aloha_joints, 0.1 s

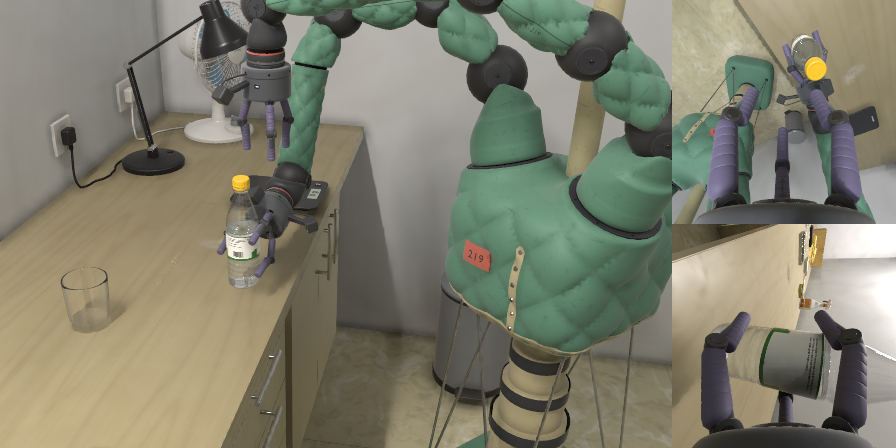R joints 44 30 44 85 96 60 -115, 541 -290 102, 79 56 -26, -11 54 84, 81. L joints -46 61 3 57 -14 75 -91, 498 -269 314, 0 0 -100, 61 -79 0, 66. Torso joints 258. Camera 1110 799 773, -52 -73 -44, -82 57 2
[-0.798, 1.059, 0.044, 1.000, -0.253, 1.301, -1.583, 0.65, 0.770, 0.522, 0.773, 1.484, 1.671, 1.050, -2.014, 0.80, 0.258]

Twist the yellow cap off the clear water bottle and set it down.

[-0.827, 1.152, 0.026, 0.917, -0.247, 1.313, -2.030, 0.63, 0.855, 0.516, 0.809, 1.507, 1.642, 1.081, -2.075, 0.67, 0.258]
